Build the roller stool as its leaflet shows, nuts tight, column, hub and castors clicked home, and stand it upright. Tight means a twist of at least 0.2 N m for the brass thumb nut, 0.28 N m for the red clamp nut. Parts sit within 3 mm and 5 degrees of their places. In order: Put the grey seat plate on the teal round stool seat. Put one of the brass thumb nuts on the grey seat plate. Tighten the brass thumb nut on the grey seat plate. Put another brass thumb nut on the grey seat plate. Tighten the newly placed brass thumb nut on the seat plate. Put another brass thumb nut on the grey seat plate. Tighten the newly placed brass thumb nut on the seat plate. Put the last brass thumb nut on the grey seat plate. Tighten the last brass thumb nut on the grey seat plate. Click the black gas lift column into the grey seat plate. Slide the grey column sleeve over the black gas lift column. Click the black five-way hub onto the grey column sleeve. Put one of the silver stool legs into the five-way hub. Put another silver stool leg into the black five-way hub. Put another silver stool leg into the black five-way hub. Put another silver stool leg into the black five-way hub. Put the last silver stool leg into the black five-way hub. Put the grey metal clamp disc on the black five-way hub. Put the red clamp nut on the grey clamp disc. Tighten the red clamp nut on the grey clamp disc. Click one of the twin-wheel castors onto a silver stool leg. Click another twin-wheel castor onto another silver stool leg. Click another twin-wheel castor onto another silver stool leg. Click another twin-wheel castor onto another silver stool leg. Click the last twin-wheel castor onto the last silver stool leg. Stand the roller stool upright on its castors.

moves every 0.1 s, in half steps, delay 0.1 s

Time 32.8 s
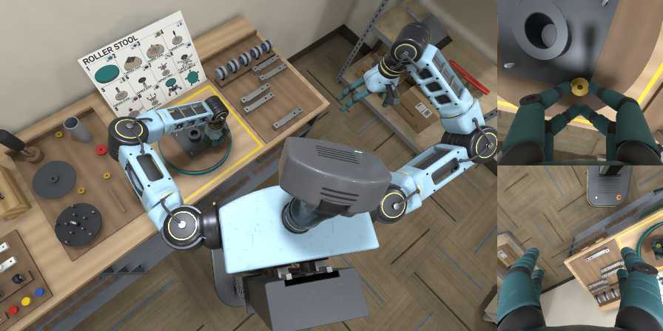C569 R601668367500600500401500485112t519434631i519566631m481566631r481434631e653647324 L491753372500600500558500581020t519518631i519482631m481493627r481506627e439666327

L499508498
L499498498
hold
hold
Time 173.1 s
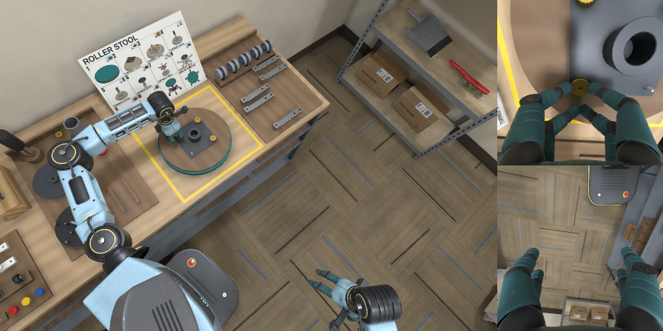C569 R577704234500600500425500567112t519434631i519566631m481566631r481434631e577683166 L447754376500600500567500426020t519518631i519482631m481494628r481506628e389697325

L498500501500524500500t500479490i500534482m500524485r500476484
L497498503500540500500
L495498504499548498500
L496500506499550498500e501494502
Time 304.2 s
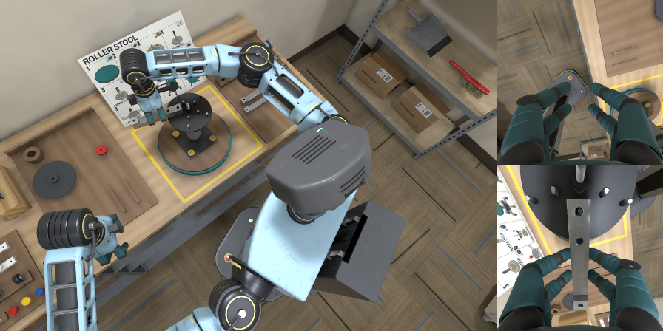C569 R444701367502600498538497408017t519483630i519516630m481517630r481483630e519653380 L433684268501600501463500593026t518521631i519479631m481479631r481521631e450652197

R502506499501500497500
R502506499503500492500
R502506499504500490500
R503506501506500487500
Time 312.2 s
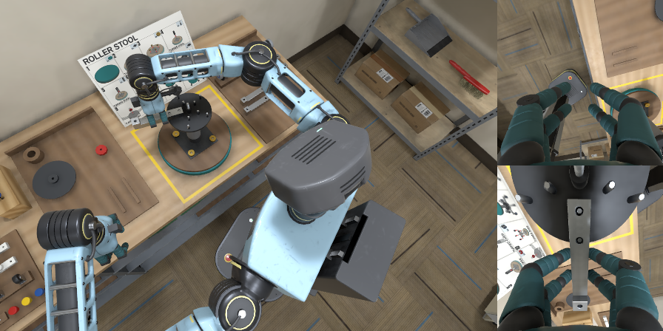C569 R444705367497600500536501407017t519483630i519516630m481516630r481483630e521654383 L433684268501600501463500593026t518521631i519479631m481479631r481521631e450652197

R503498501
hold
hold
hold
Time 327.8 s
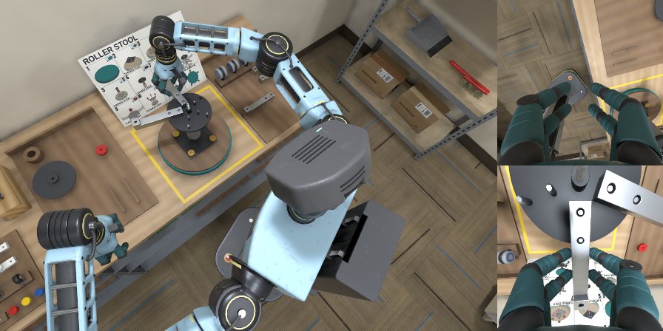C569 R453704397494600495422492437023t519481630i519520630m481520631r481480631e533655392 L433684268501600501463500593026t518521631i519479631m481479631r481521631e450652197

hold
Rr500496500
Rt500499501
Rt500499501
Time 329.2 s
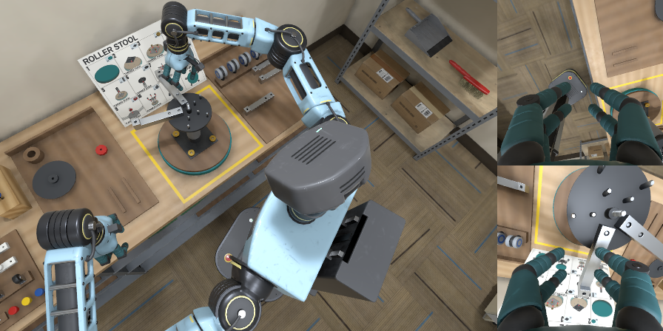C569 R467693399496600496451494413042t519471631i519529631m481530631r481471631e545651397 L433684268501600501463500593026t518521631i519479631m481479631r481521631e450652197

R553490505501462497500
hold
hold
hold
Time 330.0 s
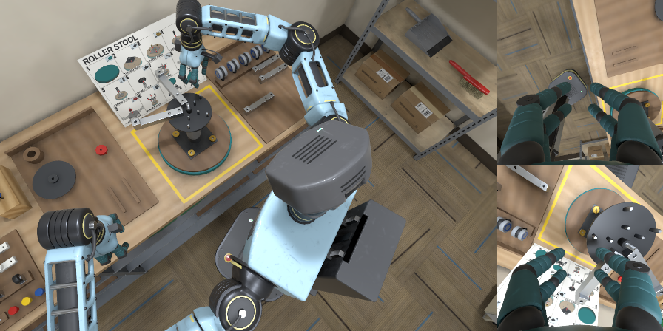C569 R474692400498600496466495406043t519471631i519530631m481530631r481471631e550651399 L433684268501600501463500593026t518521631i519479631m481479631r481521631e450652197

B499496500
B494485500
B488470501
B484459501
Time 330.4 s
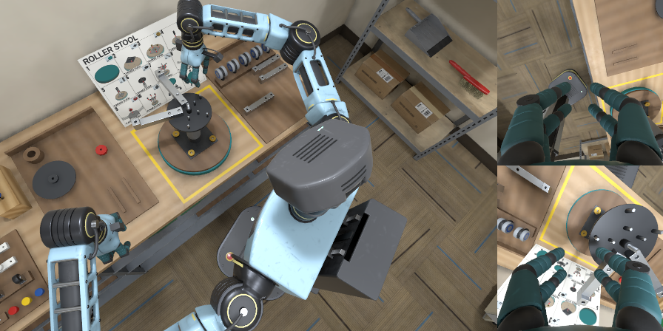C569 R476692402499600496466496406043t519471631i519530631m481530631r481471631e552651401 L435685270501600501463500593026t518521631i519479631m481479631r481521631e452652198

B482453500
R509500505 B482454500
B485462501
B490475501
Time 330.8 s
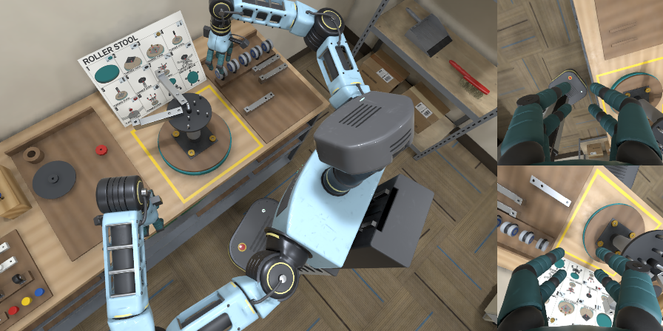C569 R497692418497600495466495406043t519471631i519530631m481530631r481471631e572651416 L457684286500600500463500593026t518521631i519479631m481479631r481521631e472652213

hold
hold
hold
hold
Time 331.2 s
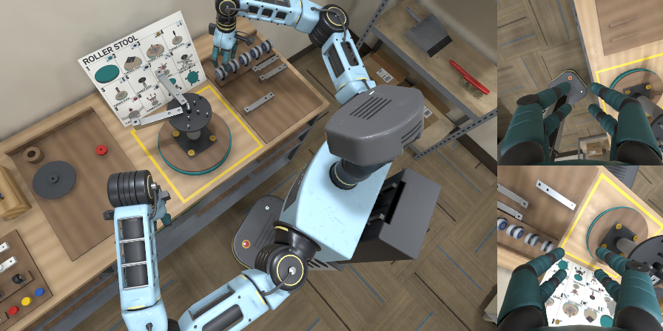C569 R497692418498600496466495406043t519471631i519530631m481530631r481471631e573651417 L457685286501600501463500593026t518521631i519479631m481479631r481521631e474652214

hold
hold
hold
hold
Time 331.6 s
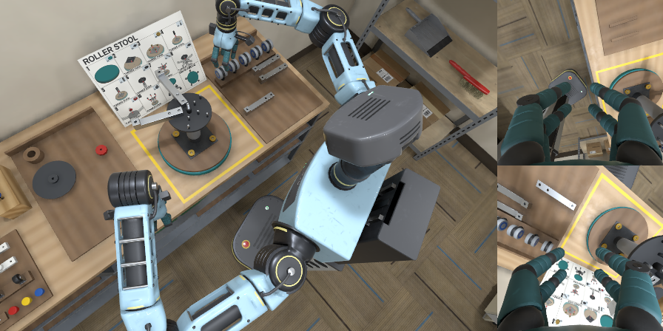C569 R498692419498600496466495406043t519471631i519530631m481530631r481471631e574651417 L458684286500600500463500593026t518521631i519479631m481479631r481521631e474652215

R501502497
R511512500500494500500
R525530503500484500500
R545560506502468499500
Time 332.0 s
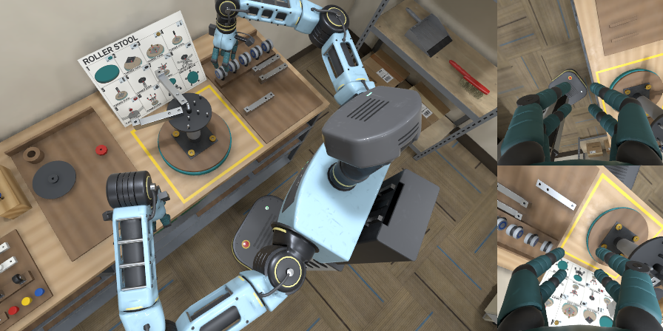C569 R498694418498600496469495405043t519471631i519530631m481530631r481471631e575652418 L457684286501600501463500593026t518521631i519479631m481479631r481521631e474652215

R564590509502454499500
R577612510502444499500
R584624512502436499500
R588630510502434499500
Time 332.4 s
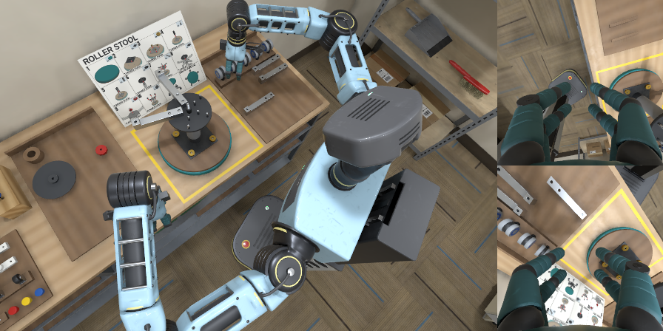C569 R508708420499600497494497400043t519471631i519530631m481530631r481471631e583657420 L457684286501600501463500593026t518521631i519479631m481479631r481521631e474652215

R591632512502432499500
R592632511503432501500
R591632512503434501500
R588630510503436501500
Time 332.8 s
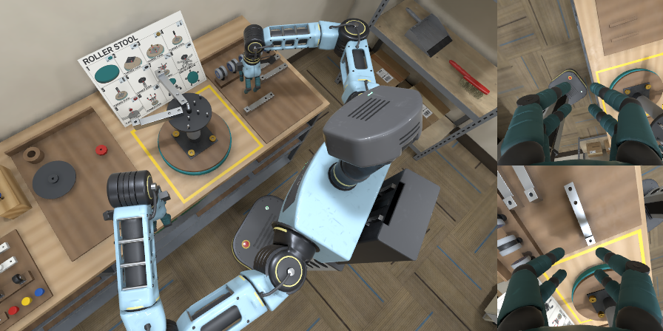C569 R523731423500600498533498406043t519471631i519530631m481530631r481471631e597664420 L457684286501600501463500593026t518521631i519479631m481479631r481521631e474652215

R581624509503440501500
R561600506503456501500
R536570503503474501500
R515538500
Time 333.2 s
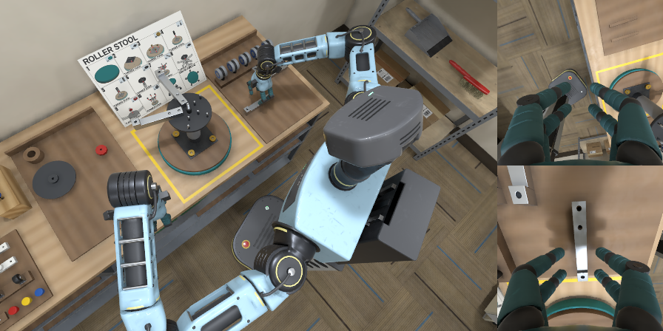C569 R535752424500600500562500421043t519471631i519530631m481530631r481471631e606668419 L458684286501600501463500593026t518521631i519479631m481479631r481521631e474652215

hold
R501504497
hold
hold
hold
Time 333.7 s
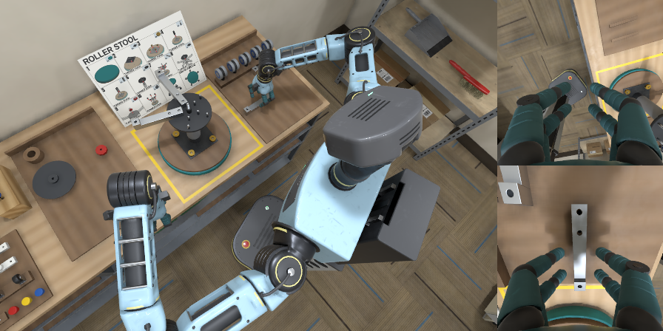C569 R536754424500600500563500422043t519471631i519530631m481530631r481471631e606669419 L457684286501600501463500593026t518521631i519479631m481479631r481521631e474652215

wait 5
R500516500e488498503
R501532502
R501542502
R503544501
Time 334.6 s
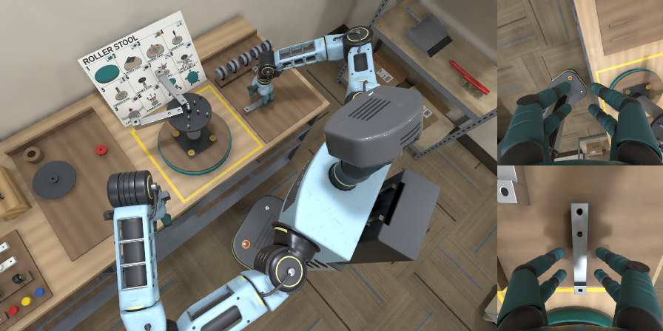C569 R536758425500600500563500422043t519471631i519530631m481530631r481471631e604669419 L457684286501600501463500593026t518521631i519479631m481479631r481521631e474652215

R504536499
R502526499
hold
hold
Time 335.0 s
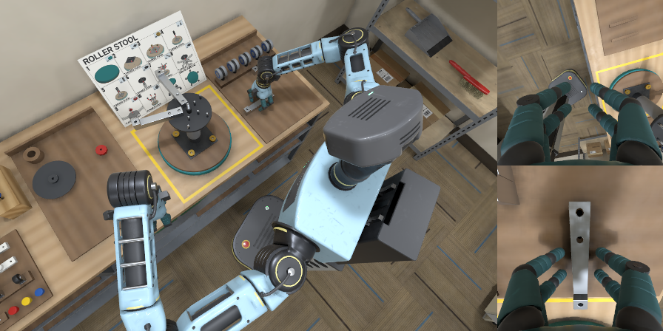C569 R536763425500600500563500422043t519471631i519530631m481530631r481471631e602671419 L457684286501600501463500593026t518521631i519479631m481479631r481521631e474652215

hold
Rt500506500i500493500m500494500r500506500
Rt500512500i500487500m500488500r500512500
Rt500512500i500487500r500512500
Rt500513500i500487500m500488500r500512500
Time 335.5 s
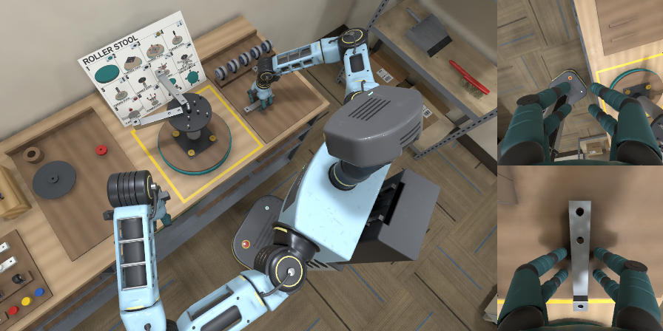C569 R536764425500600500563500422032t519476631i519524632m481525631r481475631e602671419 L457684286501600501463500593026t518521631i519479631m481479631r481521631e474652215

Rt500506500i500494500m500490500r500505500
Rt500505498i500492497m500495498r500506498
Rt500513494i500479490m500482492r500518492
Rt500521490i500469483m500472485r500529485
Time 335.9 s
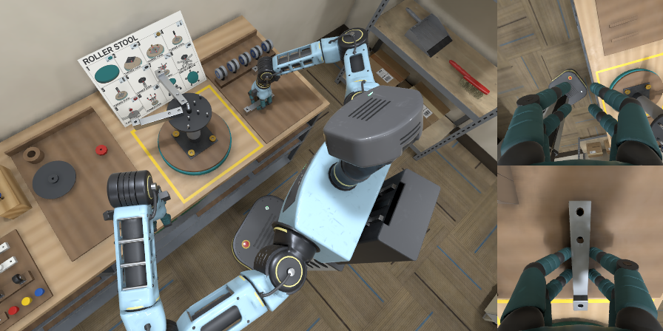C569 R536763425500600500563500422020t519482632i519518632m481518632r481482632e602671419 L457684286501600501463500593026t518521631i519479631m481479631r481521631e474652215

Rt500522489i500466481m500469483r500532482
Rt500522489i500466481
hold
Rm500469483
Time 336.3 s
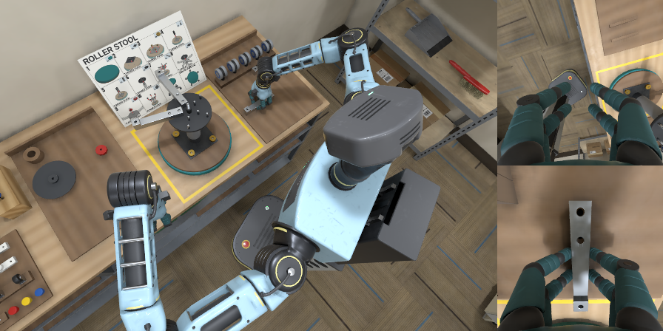C569 R536764425500600500563500422017t519484631i519517632m481517631r481484631e602671419 L457684286501600501463500593026t518521631i519479631m481479631r481521631e474652215

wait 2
R499478496500494500500
R493454494500484500500
R478430487500456500500
R464416480500426500500
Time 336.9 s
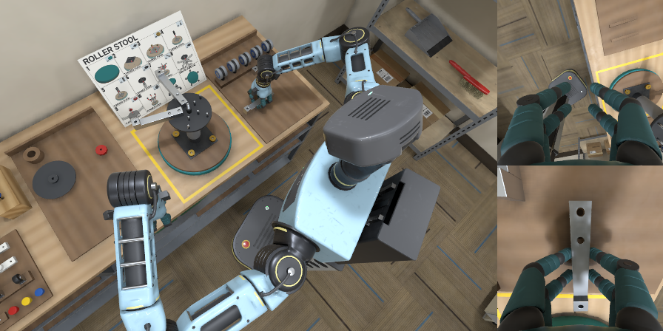C569 R534758424500600500570500429017t519484631i519517632m481517631r481484631e603669419 L457684286501600500463500593026t518521631i519479631m481479631r481521631e474652215

R451410474500402500500
R443408471500390500500
R441408470500384500500
R443408469499384498500e451474506
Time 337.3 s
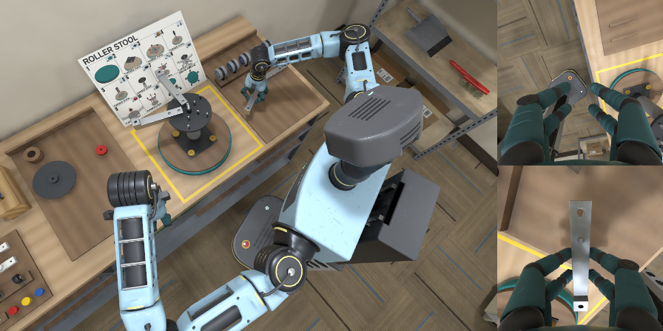C569 R526743420500600500598500481017t519484631i519517632m481517631r481484631e599667420 L457684286501600500463500593026t518521631i519479631m481479631r481521631e474652215

R443406469500382500500
R443408469500384500500
R443408469500384500500
R441408470500384500500
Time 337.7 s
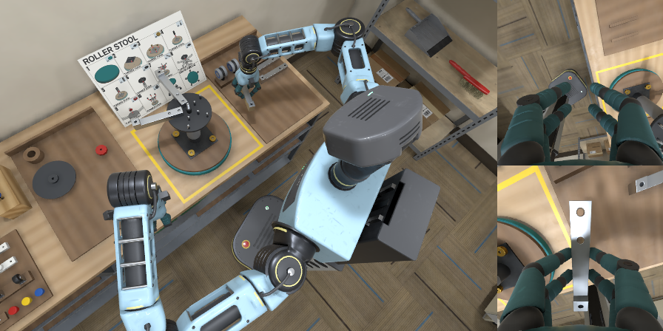C569 R516727415500600500588500547017t519484631i519517632m481517631r481484631e591662421 L457684286501600500463500593026t518521631i519479631m481479631r481521631e474652215

R441408472500382500500
R443408469498382501500
R443406469498382501500
R443406469500384500500e432466486
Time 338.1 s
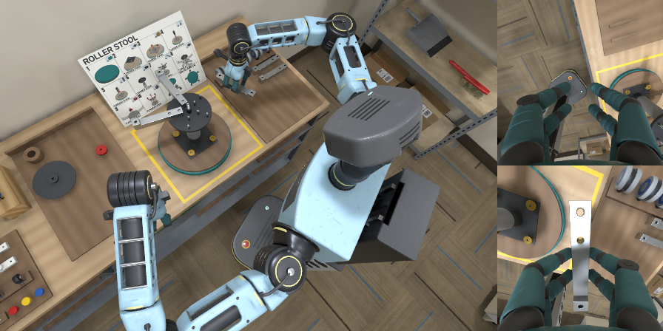C569 R505712410500600500538500592017t519484631i519517632m481517631r481484631e582658420 L457684286501600500463500593026t518521631i519479631m481479631r481521631e474652215

R443408469500384500500e435462483
R443408469500384500500
R441414470500382500500
R438426469500382500500
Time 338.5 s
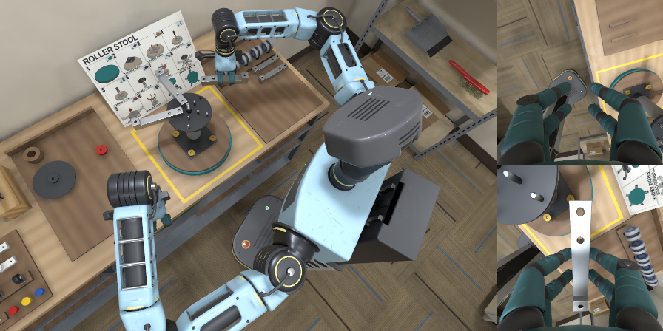C569 R495697405501600500472500596017t519484631i519517632m481517631r481484631e570652416 L457684286500600500463500593026t518521631i519479631m481479631r481521631e474652215

R432458464501386502500
R431490463501394502500
R448516471501422502500
R469528482501452502500
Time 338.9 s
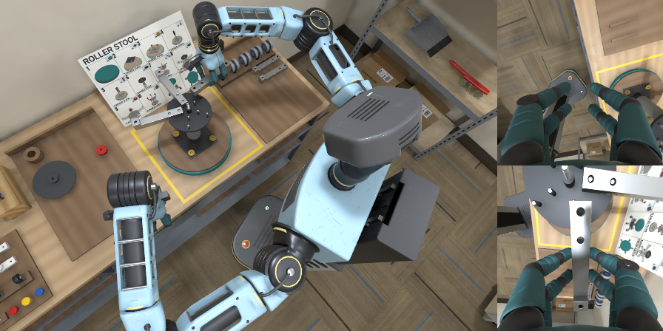C569 R485692400501600500425500566017t519484631i519517632m481517631r481484631e561650412 L457684286500600500463500593026t518521631i519479631m481479631r481521631e474652215

R489524494
R499514498
R504504499500498500500
hold
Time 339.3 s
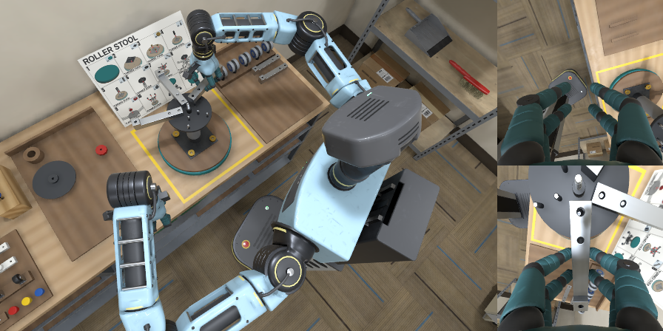C569 R482696398500600500416500555017t519484631i519517632m481517631r481484631e557652410 L457684286501600501463500593026t518521631i519479631m481479631r481521631e474652214

hold
hold
hold
Rt500520490m500469482
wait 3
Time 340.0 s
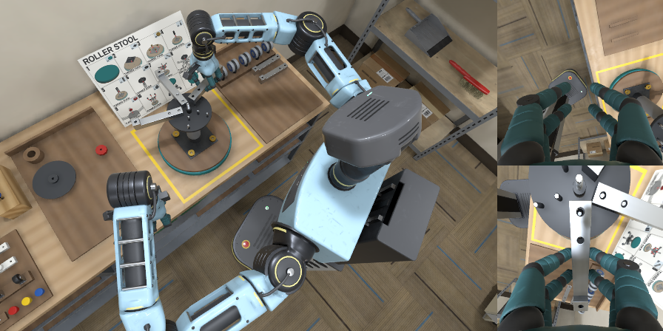C569 R482696398500600500416500555017t519484630i519517632m481517631r481484631e557652410 L457684286501600501463500593026t518521631i519479631m481479631r481521631e474652215

hold
R504498500
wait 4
R503500501
R504502500501500502500
R504506500
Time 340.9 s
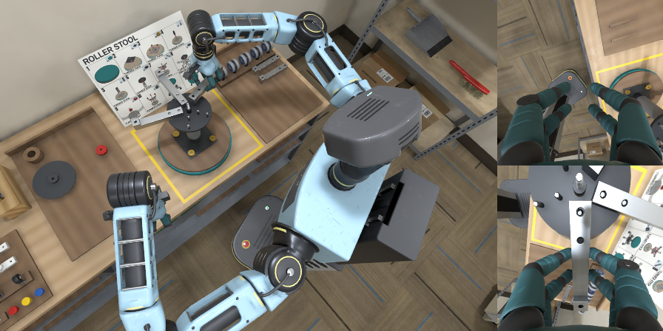C569 R483697398500600500416500555017t519484630i519517632m481517631r481484631e558652410 L457684286501600501463500593026t518521631i519479631m481479631r481521631e474652215

R506506500503500501500
R504504500
R504502500
R502502499
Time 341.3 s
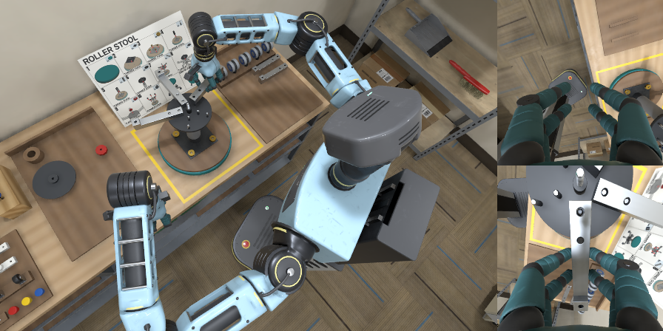C569 R483698399500600502416499555017t519484630i519517632m481517631r481484631e558653411 L457684286501600501463500593026t518521631i519479631m481479631r481521631e474652215

R502504499
R502506499
R504510500
R504512500
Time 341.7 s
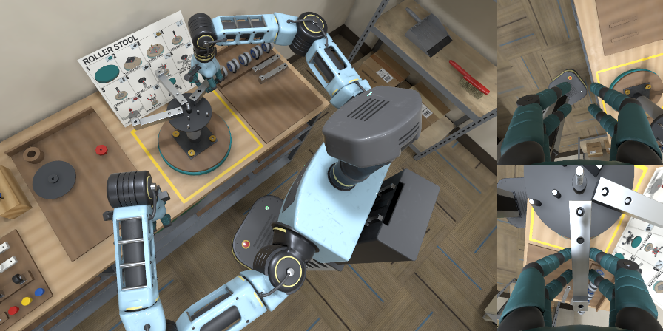C569 R483699399500600502416499555017t519484630i519517632m481517631r481484631e558653411 L457684286501600501463500593026t518521631i519479631m481479631r481521631e474652215

R504512499
R504514499
R503514501
R504512500t500520492i500466480
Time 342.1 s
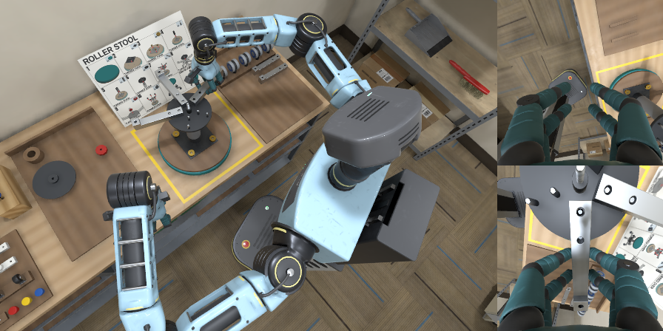C569 R483701398500600502416499555017t519484630i519517632m481517631r481484631e558654411 L457684286501600501463500593026t518521631i519479631m481479631r481521631e474652215

R504512500
R504512500
R504514500
R504514500
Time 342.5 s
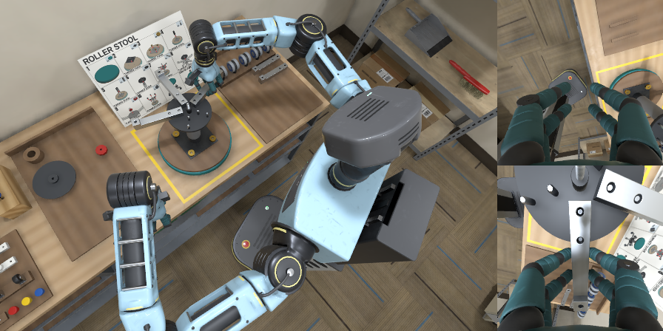C569 R483704398500600502416499555017t519484631i519517631m481517631r481483631e559655411 L457684286501600501463500593026t518521631i519479631m481479631r481521631e474652215

R503512501
R503512501
R503498501
hold
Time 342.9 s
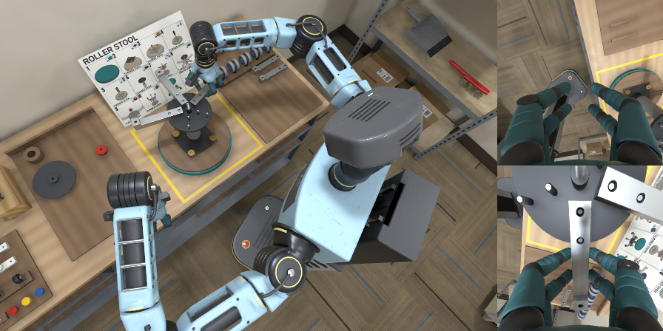C569 R483704398499600501416499555017t519484631i519517631m481517631r481483631e559655411 L457684286501600501463500593026t518521631i519479631m481479631r481521631e474652215

hold
hold
hold
hold
R504500500t500514495i500475488m500477489r500523490
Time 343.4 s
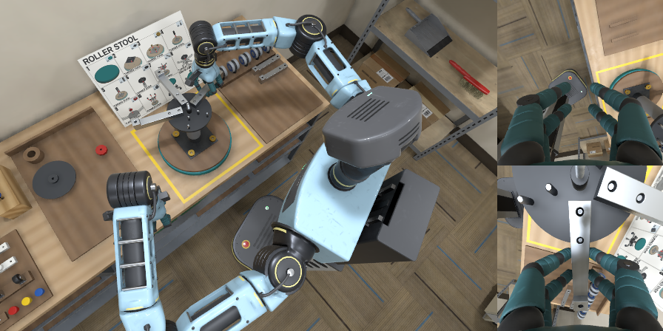C569 R483704398500600501416499555017t519483631i519517631m481517631r481483631e559655411 L457684286501600501463500593026t518521631i519479631m481479631r481521631e474652215

Rt500504499i500492498m500493498r500507498
Rt500499500i500501500m500501500r500499500
Rt500497500i500503500m500503500r500497500
Rt500495500i500505500m500505500r500495500
Rt500491500i500508499m500508500r500491500
